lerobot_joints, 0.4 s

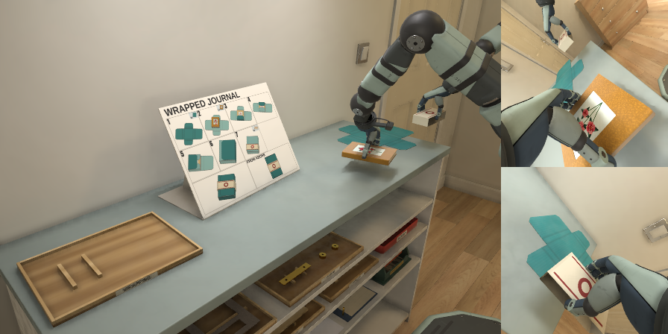R joints 152 29 29 134 39 13 -3, 451 -190 977, 0 0 -100, 100 0 0, 44, tips 13 10 104, 17 71 105, 3 62 105, -10 66 102. L joints 139 30 10 111 -9 -25 -84, 461 165 924, 0 0 -100, -26 96 0, 81, tips 12 20 99, 18 -94 101, 3 -93 104, -11 -92 102. Torso joints 705. Base. Camera -173 1250 1397, 68 -61 -40, -67 -74 0
{"right_j1.pos": 152.1, "right_j2.pos": 29.0, "right_j3.pos": 28.7, "right_j4.pos": 134.0, "right_j5.pos": 38.8, "right_j6.pos": 12.7, "right_j7.pos": -3.4, "right_grip.pos": 55, "right_thumb_x.pos": 12.7, "right_thumb_y.pos": 9.5, "right_thumb_z.pos": 104.1, "right_index_x.pos": 17.4, "right_index_y.pos": 71.1, "right_index_z.pos": 105.3, "right_middle_x.pos": 3.2, "right_middle_y.pos": 61.9, "right_middle_z.pos": 105.0, "right_ring_x.pos": -10.3, "right_ring_y.pos": 65.9, "right_ring_z.pos": 102.0, "left_j1.pos": 138.8, "left_j2.pos": 29.6, "left_j3.pos": 9.9, "left_j4.pos": 111.1, "left_j5.pos": -9.3, "left_j6.pos": -25.2, "left_j7.pos": -83.6, "left_grip.pos": 100, "left_thumb_x.pos": 12.3, "left_thumb_y.pos": 19.8, "left_thumb_z.pos": 98.8, "left_index_x.pos": 17.7, "left_index_y.pos": -93.7, "left_index_z.pos": 101.3, "left_middle_x.pos": 3.0, "left_middle_y.pos": -92.7, "left_middle_z.pos": 103.8, "left_ring_x.pos": -10.8, "left_ring_y.pos": -92.4, "left_ring_z.pos": 101.6, "t1.pos": 705.0, "forward.pos": 0.0, "left.pos": 0.0, "turn_left.pos": 0.0}

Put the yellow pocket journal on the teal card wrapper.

{"right_j1.pos": 152.1, "right_j2.pos": 28.7, "right_j3.pos": 28.8, "right_j4.pos": 133.9, "right_j5.pos": 38.8, "right_j6.pos": 12.7, "right_j7.pos": -3.3, "right_grip.pos": 37, "right_thumb_x.pos": 12.8, "right_thumb_y.pos": 15.5, "right_thumb_z.pos": 104.0, "right_index_x.pos": 17.3, "right_index_y.pos": 69.2, "right_index_z.pos": 105.4, "right_middle_x.pos": 3.4, "right_middle_y.pos": 59.1, "right_middle_z.pos": 104.8, "right_ring_x.pos": -10.3, "right_ring_y.pos": 66.1, "right_ring_z.pos": 101.9, "left_j1.pos": 138.8, "left_j2.pos": 29.7, "left_j3.pos": 9.8, "left_j4.pos": 111.0, "left_j5.pos": -9.4, "left_j6.pos": -25.4, "left_j7.pos": -83.7, "left_grip.pos": 100, "left_thumb_x.pos": 8.6, "left_thumb_y.pos": 0.9, "left_thumb_z.pos": 103.8, "left_index_x.pos": 17.8, "left_index_y.pos": -83.8, "left_index_z.pos": 104.4, "left_middle_x.pos": 3.2, "left_middle_y.pos": -82.2, "left_middle_z.pos": 105.4, "left_ring_x.pos": -10.6, "left_ring_y.pos": -82.7, "left_ring_z.pos": 104.1, "t1.pos": 705.0, "forward.pos": 0.9, "left.pos": -72.7, "turn_left.pos": 0.0}
